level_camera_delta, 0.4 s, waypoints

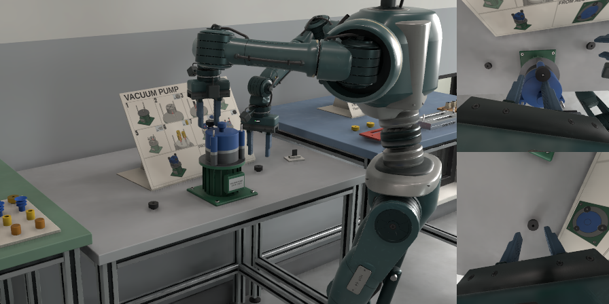R 98 591 1828, 0 100 1, -93 0 36, 46. L -54 449 1658, 0 100 -1, 93 1 36, 36. Base. Camera 655, 0 31 95, 100 0 0

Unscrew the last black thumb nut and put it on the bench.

R500501500 L497500529501500500501 B500500500
